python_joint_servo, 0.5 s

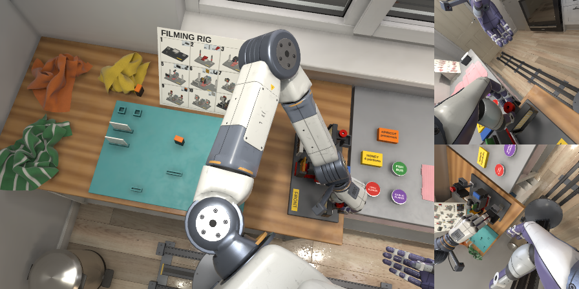R joints 38 64 -58 111 -58 65 -99, 364 -128 277, -47 88 4, 19 15 -97, 96, tips 15 -12 123, 21 106 124, 4 106 125, -13 107 122, -28 104 102. L joints 98 31 -136 120 32 -21 57, 397 46 163, 0 1 -100, -35 94 1, 16, tips 15 -30 124, 24 -61 126, 5 -61 124, -9 -40 59, -21 -40 54. Torso joints 901. Base. Camera 38 188 1139, 21 23 -95, 74 -68 0
right.servo_j([0.667, 1.122, -1.021, 1.942, -1.018, 1.140, -1.736])
right.gripper.move(0.096)
right.move_thumb(0.015, -0.012, 0.123)
right.move_index(0.021, 0.106, 0.124)
right.move_middle(0.004, 0.106, 0.125)
right.move_ring(-0.013, 0.107, 0.122)
right.move_little(-0.028, 0.104, 0.102)
left.servo_j([1.702, 0.550, -2.374, 2.100, 0.555, -0.373, 0.990])
left.gripper.move(0.016)
left.move_thumb(0.015, -0.030, 0.124)
left.move_index(0.024, -0.061, 0.126)
left.move_middle(0.005, -0.061, 0.124)
left.move_ring(-0.009, -0.040, 0.059)
left.move_little(-0.021, -0.040, 0.054)
torso.move(0.901)
base.move(0.000, 0.000, 0.000)

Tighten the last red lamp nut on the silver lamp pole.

right.servo_j([0.663, 1.122, -1.021, 1.936, -1.017, 1.140, -1.744])
left.servo_j([1.765, 0.492, -2.455, 2.043, 0.666, -0.204, 0.830])
left.gripper.move(0.002)
left.move_thumb(0.017, -0.048, 0.118)
left.move_index(0.022, -0.050, 0.122)
left.move_middle(0.005, -0.053, 0.121)
left.move_ring(-0.010, -0.042, 0.057)
left.move_little(-0.021, -0.042, 0.050)
torso.move(0.903)
